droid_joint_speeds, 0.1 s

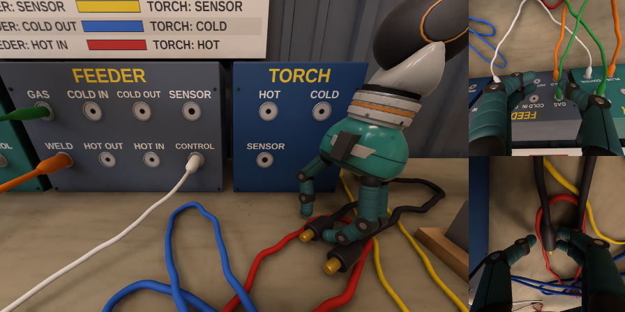R joints 87 63 -84 117 88 -63 -137, 403 -129 25, 1 21 -98, -87 -47 -11, 31, tips 0 -25 146, 12 24 147, -12 22 146. L joints 99 99 -67 128 106 -85 -47, 378 301 241, 21 -4 -98, 18 98 0, 34, tips 0 26 145, 12 -25 146, -12 -25 147. Torso joints 473. Base. Head 0 23. Camera 200 0 210, 92 0 -39, 0 -100 0

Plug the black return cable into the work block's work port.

[-0.06, 0.05, 0.01, 0.05, -0.09, 0.10, -0.09, 0.77, 0.000, 0.057, 0.002, 0.000, -0.044, -0.003, 0.000, 0.000, 0.000, 0.01, 0.00, 0.00, 0.00, 0.00, 0.00, 0.01, 0.73, 0.000, 0.000, 0.000, 0.000, 0.000, 0.000, 0.000, 0.000, 0.000, -0.001, 0.000, 0.000, 0.00, 0.00, 0.00]
